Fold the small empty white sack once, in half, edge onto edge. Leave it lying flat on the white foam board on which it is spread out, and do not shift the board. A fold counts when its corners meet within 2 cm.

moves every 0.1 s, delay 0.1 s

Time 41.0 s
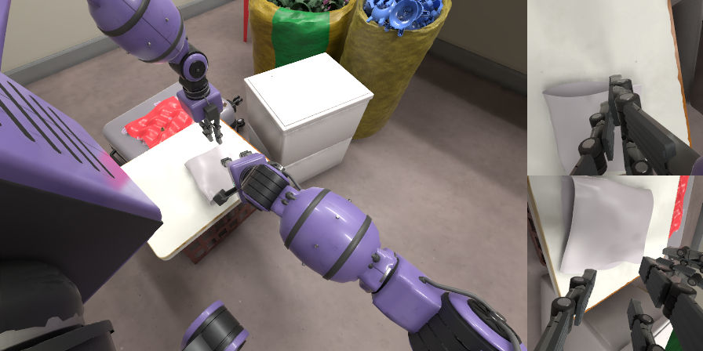C558 R482637350468570564469429563045e561589251 L455641382503600502577497564003e424509345

R497509535502488502500 L484512473499500502500
R489510532502491502500 L493512477
R486512529502493501500 L498511484
R485513523501495500500 L500508492
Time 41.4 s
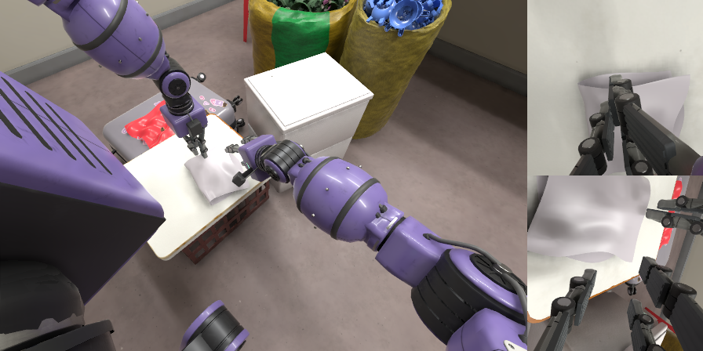C558 R482641365456568559460426554045e558578263 L446646372500600501577499564003e418510343

R487512518500497500500 L501505497
R491508509
hold
hold
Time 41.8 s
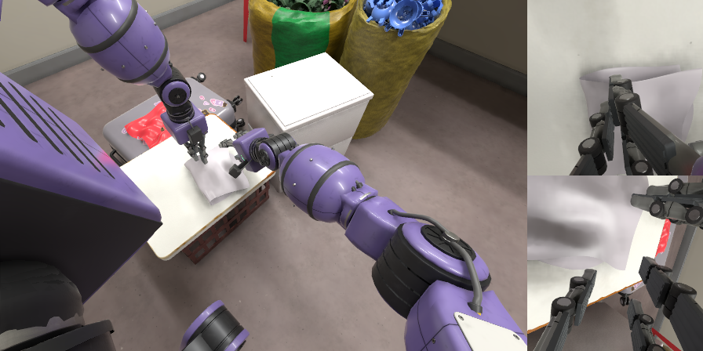C558 R476645373452567557457426552045e546575269 L447648369500600500577500564003e422510345

hold
hold
hold
R497509504e489500503 L501503497
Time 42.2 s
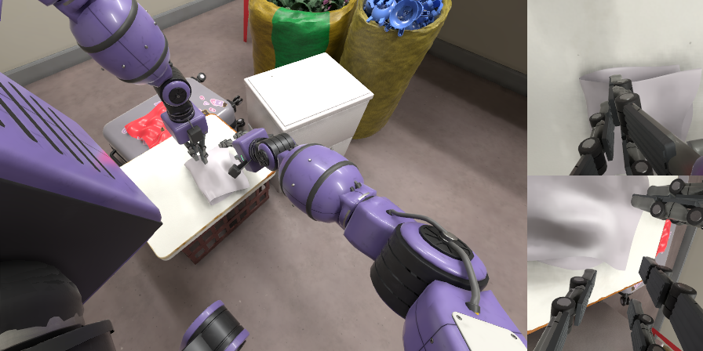C558 R476645373453567557457426552045e546576269 L447648370500600500577500564003e422510345

R495519507e477503504 L502507494
R496521506e476506501 L501510495
R500519502e481508498 L501511496
R502518498e488508496 L501513498
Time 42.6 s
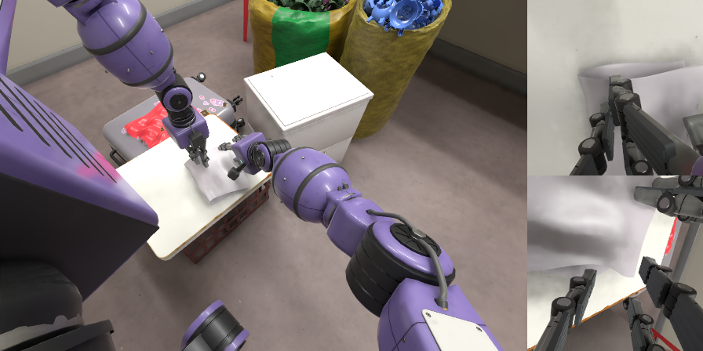C558 R475652375452567557457426552045e539577270 L447651368500600500577500564003e426510346

R503515496e494507495 L501514499
R503510496 L500513499
L500511499
L497507499500499500500
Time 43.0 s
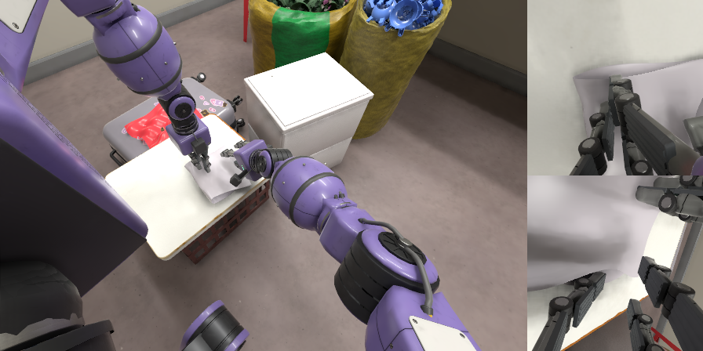C558 R476657374453567557458426552043e535580268 L448657367500600500577500564003e433514348

R500501500 L496502498500497500500
L493500497500494500500
L491501496500493500500
L490501495500493500500
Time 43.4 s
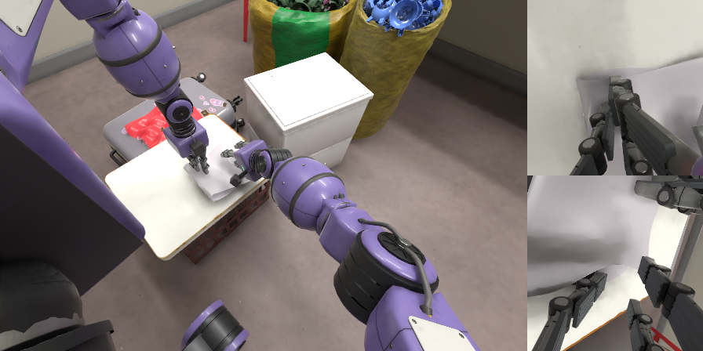C558 R476658374453567557458426552043e535580268 L445658366500600500573500569003e433515348

L490500495500493500500
L492500497500494500500
L494501497499495500500
L496501498
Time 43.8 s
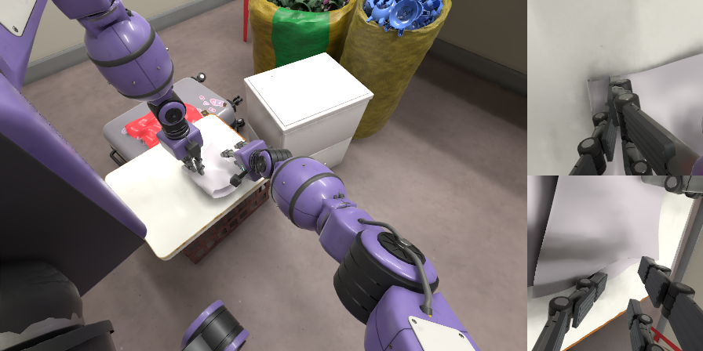C558 R476658374453567557458426552043e535580268 L442658364500600500566499575002e432514348

hold
hold
L499501499
L498502498
L498504498
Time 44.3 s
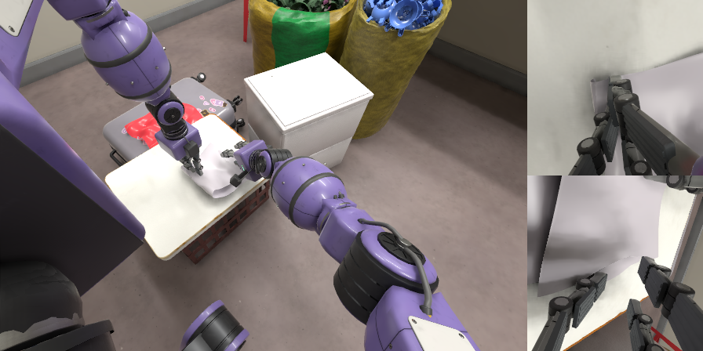C558 R476658374453567557458426552043e535580268 L441658364500600500565500576002e430514348

L499505499
L499505499
hold
L499503500
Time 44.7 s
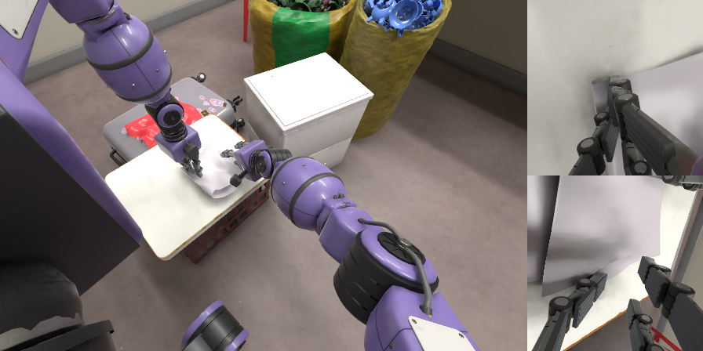C558 R476658374453567557458426552043e535580268 L440660363500600500565500576002e431516348

L500502500
L500497500
L500491500
L500482501500501500500e494484498
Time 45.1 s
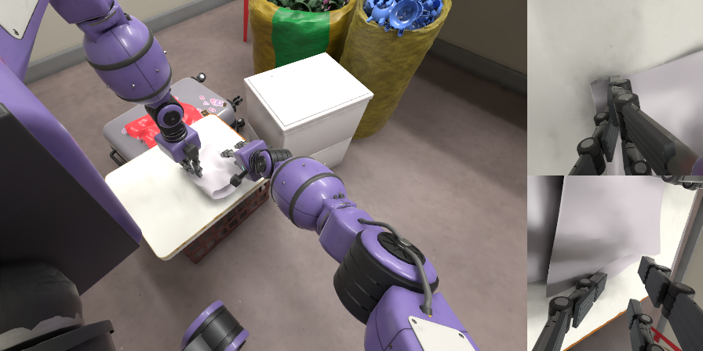C558 R476658374453567557458426552043e535580268 L440659363500600500565500576002e431515348

L500476502500502500500e482481494
Re500500500 L501478505500503500500e466488488
L501483507500504500500e444505480
L502487508500505500500e439519476
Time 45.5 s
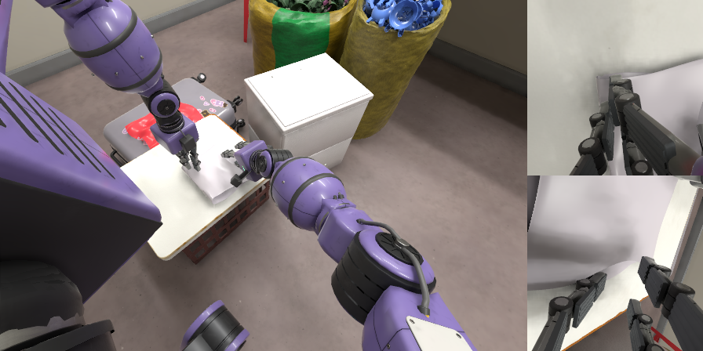C558 R476658374453567557457426552043e535580268 L440651365500600500567500574003e423509345

L500487512500505500500e458517481
L502490515500506500500e482510491
R500501500 L503493515500506500500e496504498
L502497508e501501501
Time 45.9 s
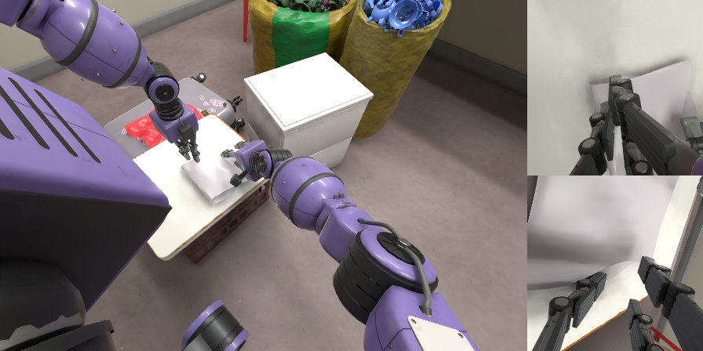C558 R476658374453567557458426552043e535580268 L441645369500600500573500568003e404515337

Le500500500
hold
hold
L499501510500502501500e527486513
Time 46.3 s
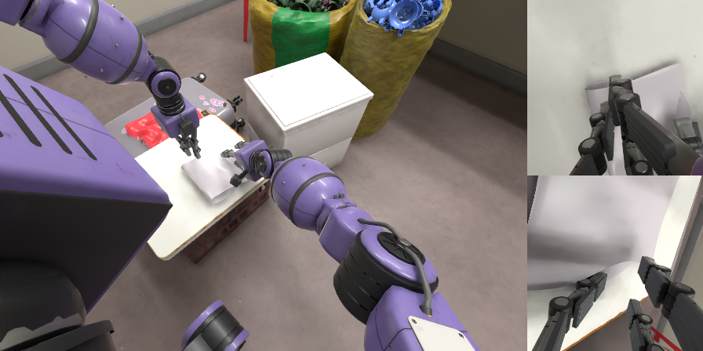C558 R476658374453567557458426552043e535580268 L442644371500600500575500566003e404515337

L499500522501503502500e556476524
L501501530502503503500e559483523
Re502502501 L502505532502501503500e547501516
L504509533501500503500
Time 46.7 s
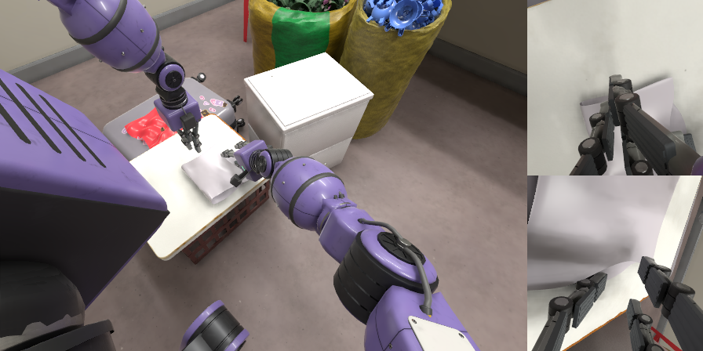C558 R476657374453567557458426552043e535580268 L441644379498600501577501564003e422508344

L506512532501500504500
L508518530502500505500
L510522524502500504500
L509522512
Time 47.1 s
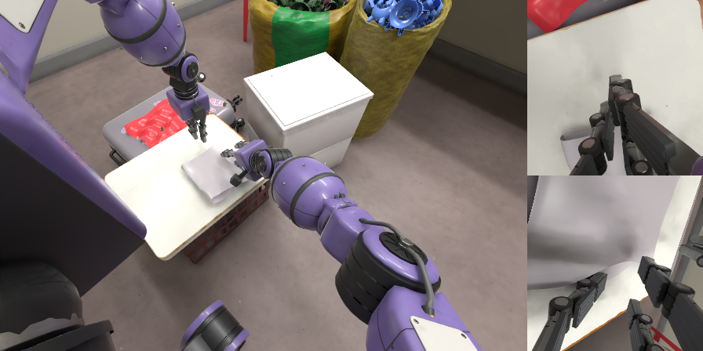C558 R476657374453567557457426552043e536580268 L444650393492600502577505564003e438516349

L506516502
L506509497
L507503494
L507500491
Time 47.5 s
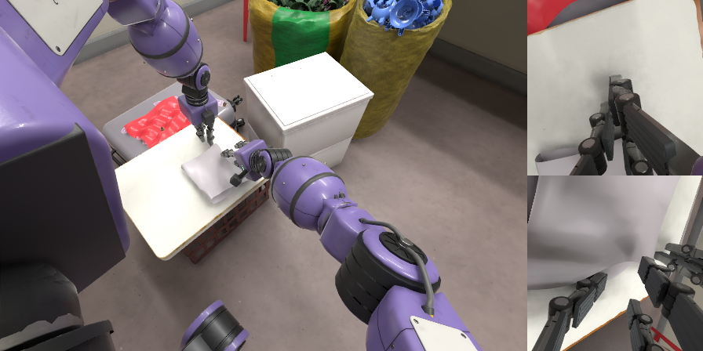C558 R476657373453567557457426552043e536580268 L447657395490599503577505564003e444524350

L507500490
L507500491
L505500494
L503500497
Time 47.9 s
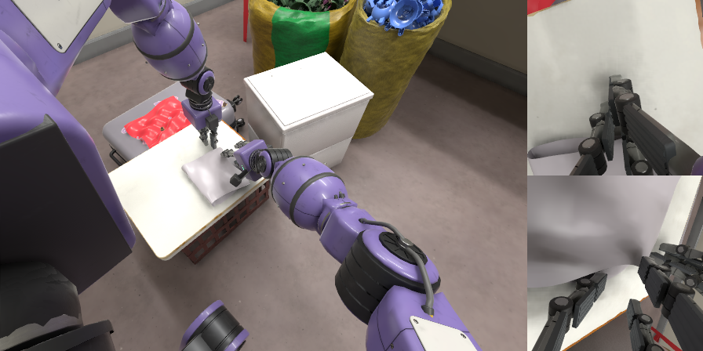C558 R476657373453567557457426552043e536580268 L450657392491599504577505564003e446522350

hold
hold
L497500503
L493498507
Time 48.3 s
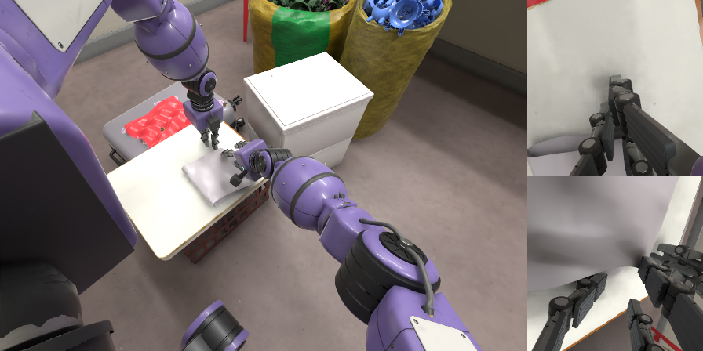C558 R476657373453567557457426552043e536580268 L451657391490599504577505564003e447521350

L489493510
L487487510
L483479503500500499500
L481474492500500497500e468473494
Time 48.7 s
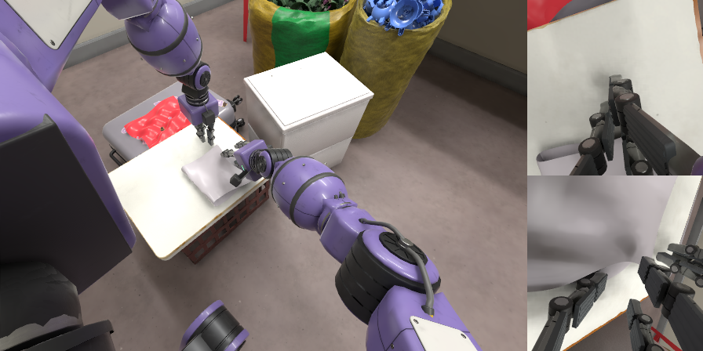C558 R476657373453567557457426552043e536580268 L447654394490599503577505564003e442520350

L480475478499500496500e459472491
L481480469498500496500e445479485
L485488467497500495500e437494479
L489494472497500495500e440507476
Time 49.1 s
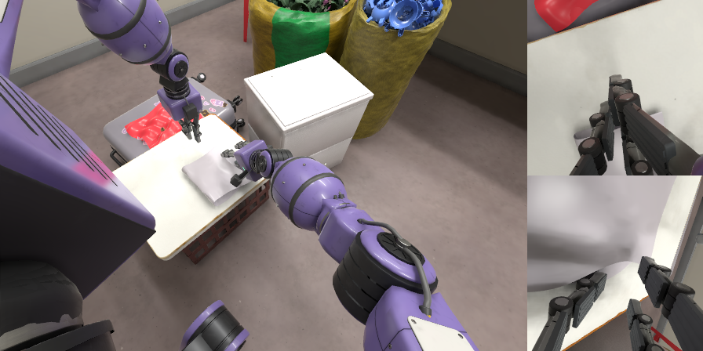C558 R476658374453567557458426552043e535580268 L438644387495600503577502564003e424510345

L494498484e461509483
L498499495e487505494
hold
hold
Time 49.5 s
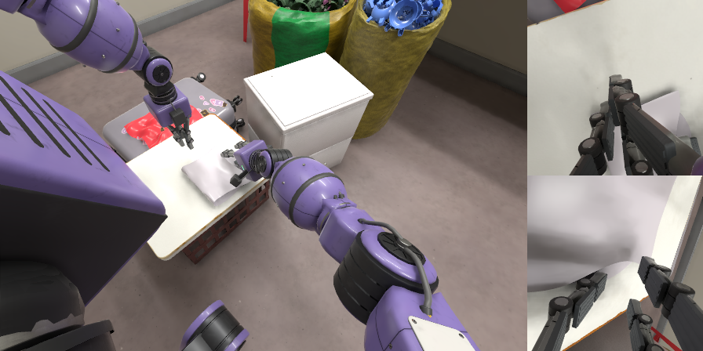C558 R476658374453567557457426552043e535580268 L436642379500600500577500564003e407512338

R498495502
R497488504
R498483504 L500500500
R499480501
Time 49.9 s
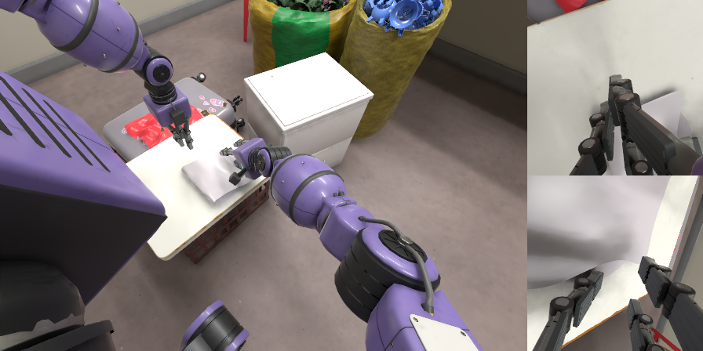C558 R475655374453567557458426552044e536579269 L436642379500600500577500564003e407512338

R500475497500502499500
R502471493499504499485
R503477483497508499500
R503485475497511499469
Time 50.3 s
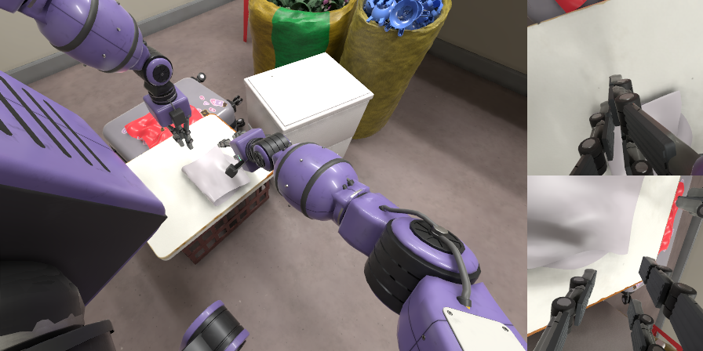C558 R475645373456568559458427553045e546574270 L435642379500600500577500564003e407512338

R498493468498514499500
R493498465498516500477e504530475
R486503466498516500500e491530478
R481506469498516499500e479528481
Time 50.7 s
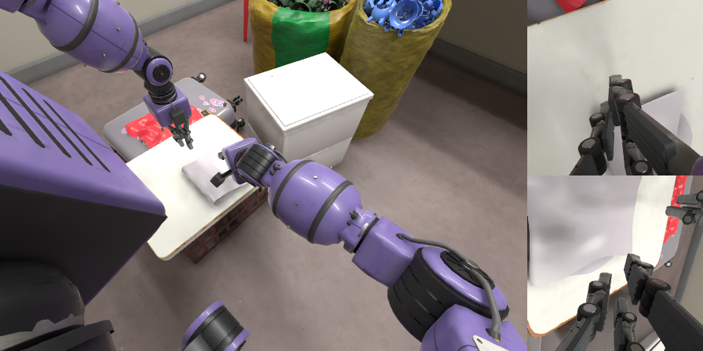C558 R475640360469571564469429563005e553583262 L435642379500600500577500564003e407512338

R477506475498515499500e470524486
R477506482498515499500e466518492
R479508489497513500500
R483508495497511500500
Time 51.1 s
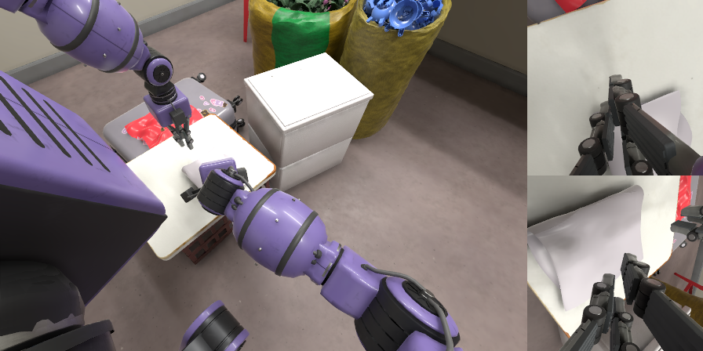C558 R466642349485572567484431571004e542593256 L435642379500600500577500564003e407512338

R491505498498507500500
hold
R500501500
hold
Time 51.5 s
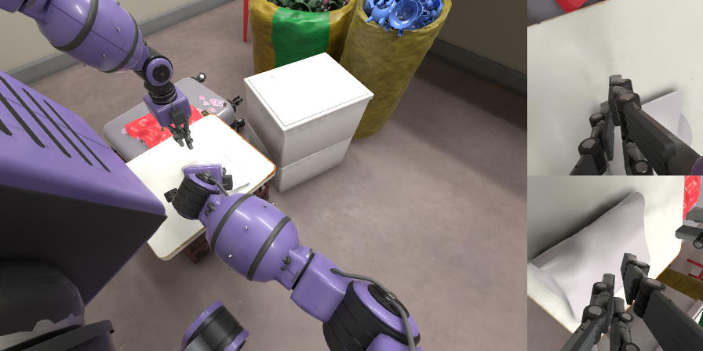C558 R462644348492574567492433574004e533595255 L435642379500600500577500564003e407512338

hold
hold
L510500502501500499500
L521499503501500498500
R500500500 L535500503501500498500
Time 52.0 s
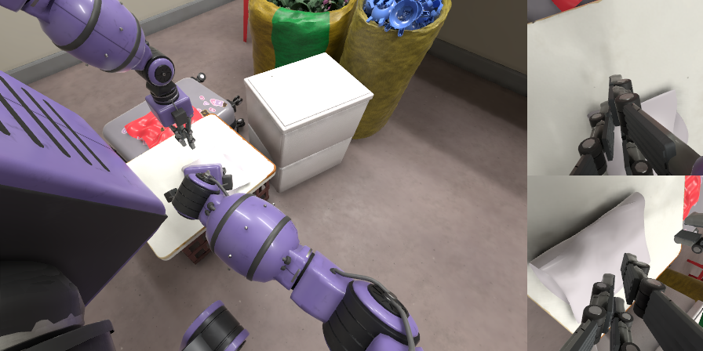C558 R462645348492574567492433574004e533595255 L439642380501600501577499564003e408512339

L543502503501500499500
L541503501501500499500
L533504498501500499500
L528505496501500499500
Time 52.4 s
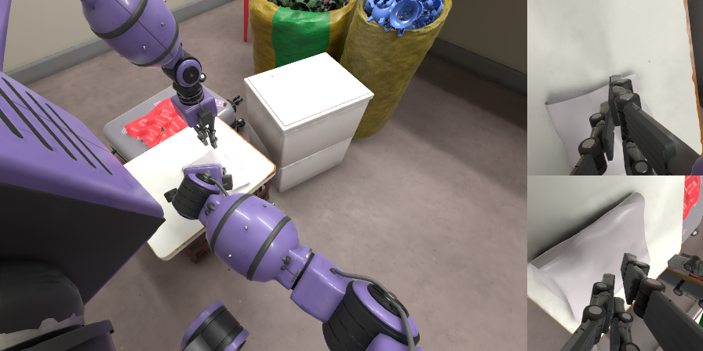C558 R462645348492574567492433574004e533595255 L455643380503600502577496564003e426508346

R500500500 L528506495501500499500
L531512492501500498500
L533518489
R500502500 L525522489501500499500
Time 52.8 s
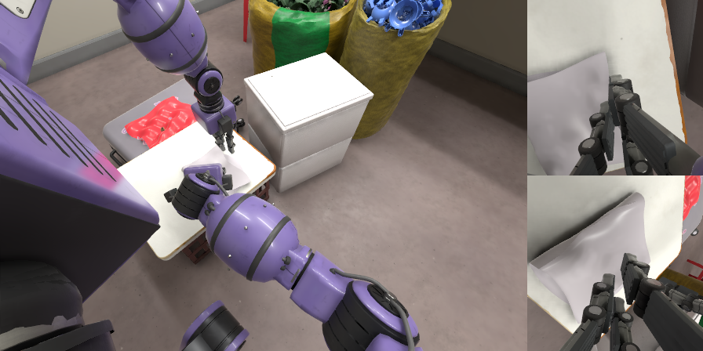C558 R462645348492574567492433574004e533595255 L469648377505600504577494564003e440509349

R501505502 L516523491
R500509503 L507520495
R500512504 L503517498
R500516505e495500501 L501513499
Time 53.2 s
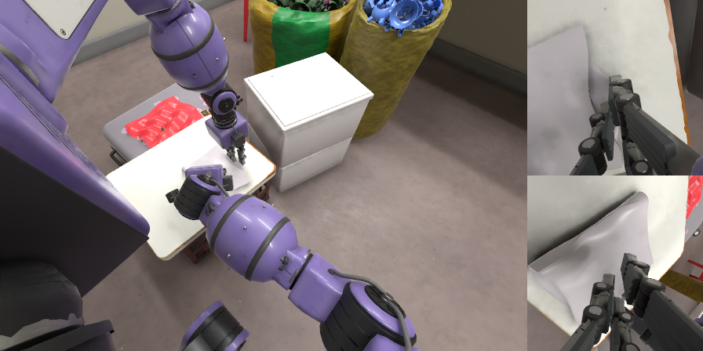C558 R462647349492574566492433574004e532595255 L475657374505600504577493564003e452515350

R500519504e494500501 L500509500
R500519503e493501499 L499505500
R500518501e493502498
R499513499e495503498
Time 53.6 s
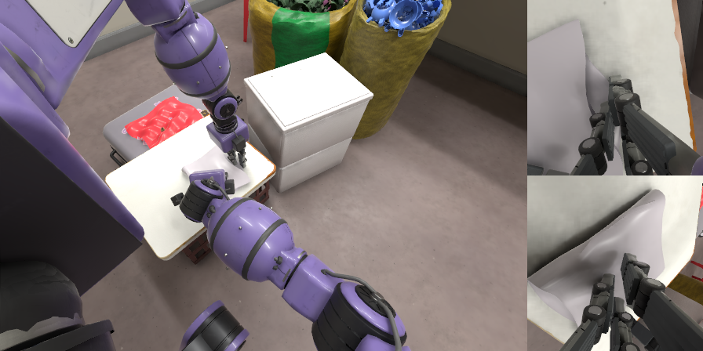C558 R462656351492574567491433574004e530595255 L475660374505600505577493564003e453519351

R498507496e498503498
R497502495
R496500494
R496500493
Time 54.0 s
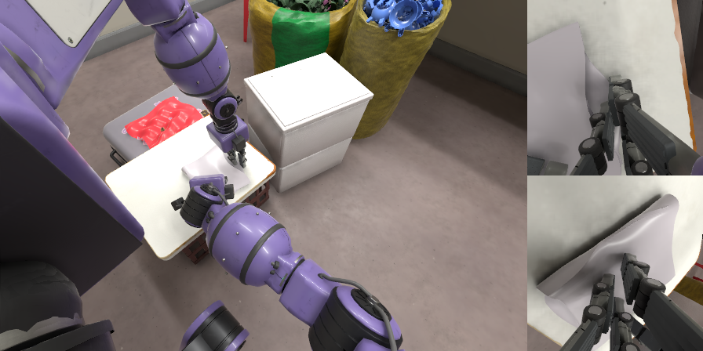C558 R461658349492574567492433574004e528596254 L475660374505600505577493564003e453519351

R497501494
R498501497
hold
hold
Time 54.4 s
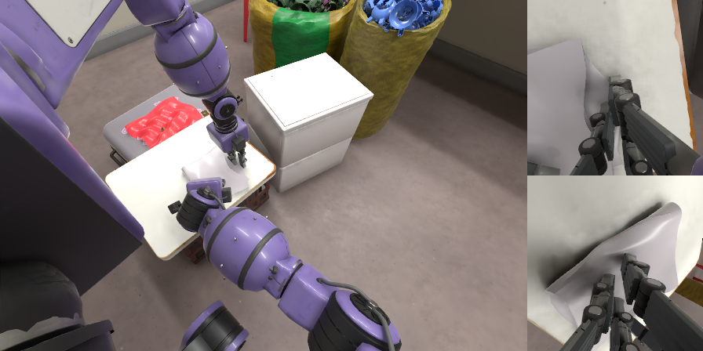C558 R460658347492574567492433574004e528598252 L475660374505600505577493564003e453519351

hold
R500495500
R500489500
R501482500e506496504
R501477499e508495505
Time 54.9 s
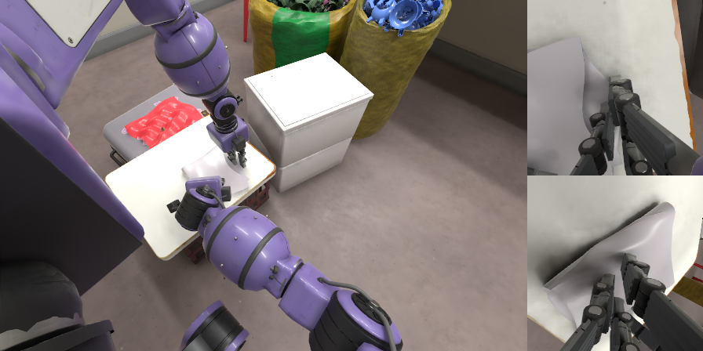C558 R460656347492574567492433574004e529597252 L475660374505600505577493564003e453519351

R502476496e509497504
R502479495e509498502
R502488497
R501496499
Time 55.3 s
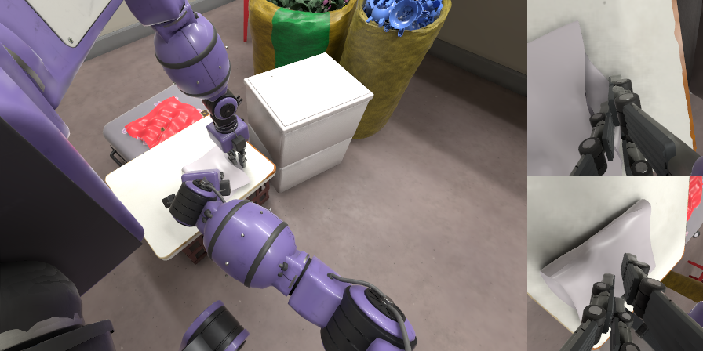C558 R461646345492574567491433574004e533596254 L475660374505600505577493564003e453519351

R500500500
hold
hold
hold
R501505506
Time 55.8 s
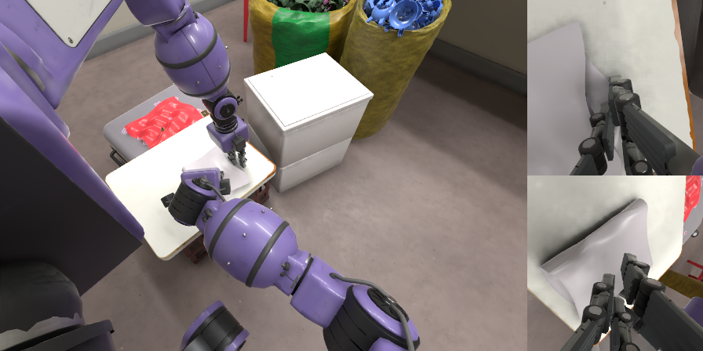C558 R461645345492574567492433574004e534596254 L475660374505600505577493564003e453519351

R502511512
R502518514
R502522512e490499503
R501523508e491500502
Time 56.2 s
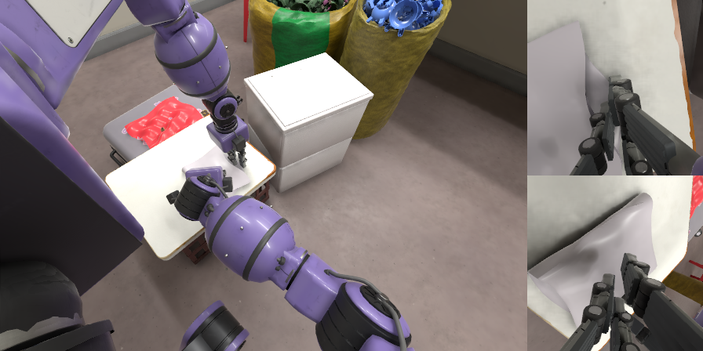C558 R461651350492574566492433574004e531595255 L475660374506600505577493564003e453519351

R500521504e492501500
R499514500500500500500
R497506497
R496503494
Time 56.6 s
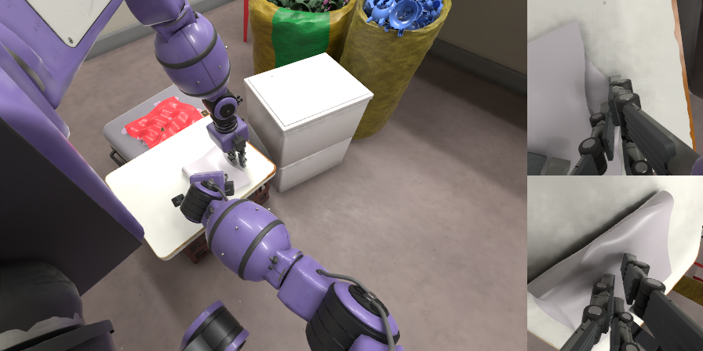C558 R461658351492574566492433574004e527595255 L475660374506600505577493564003e453519350

R495501492
R495500492
R495500492
R497501494
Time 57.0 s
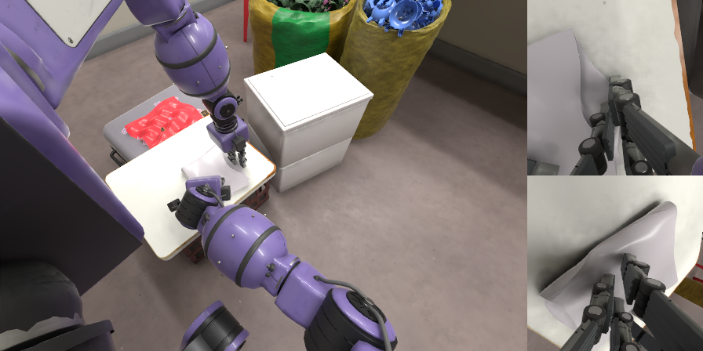C558 R459658348492574567492433574004e527597253 L475660374506600505577493564003e453519351

R498500497
R499497499
R499492500
R500484500e506496505
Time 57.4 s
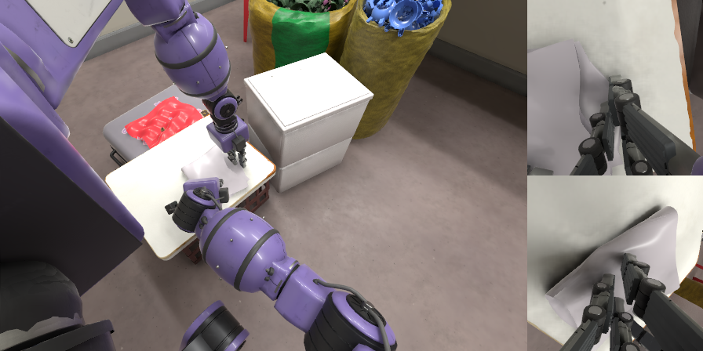C558 R458657346492574567492433574004e527598252 L475660374506600505577493564003e453519351

R501477499e509495506
R503474497e511497504
R504477495e511498502
R503486497
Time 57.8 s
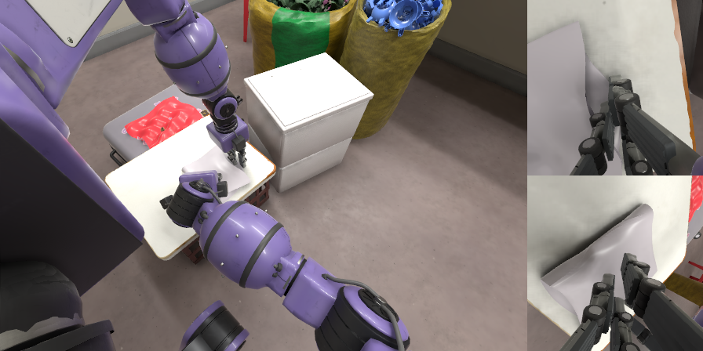C558 R459647345492574567491433574004e531596254 L475660374506600505577493564003e453519351

R501496499
hold
hold
hold
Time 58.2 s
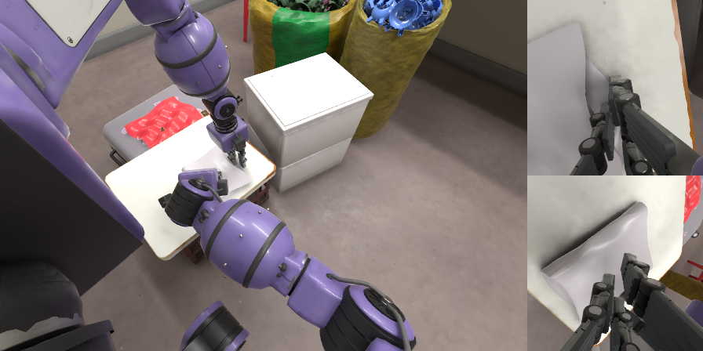C558 R460645345492574566492433574004e532596254 L475660374506600505577493564003e453519351

hold
R503505507
R507511514
R507518516
R503522514e492497503
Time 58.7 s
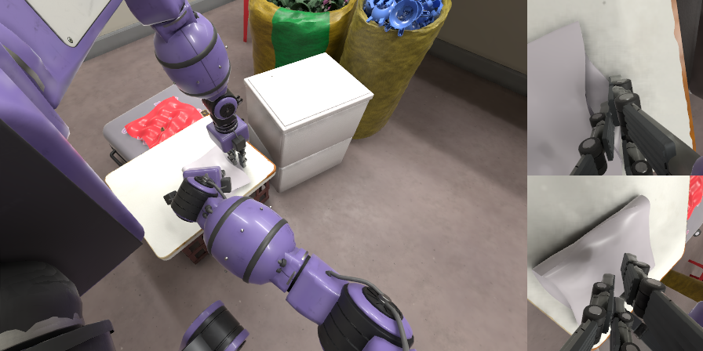C558 R461648349493574566492433574004e532596254 L475660374506600505577493564003e453519351

R501523509e491499502
R500521504e492501499
R498514499e495503497
R497506496e498503497
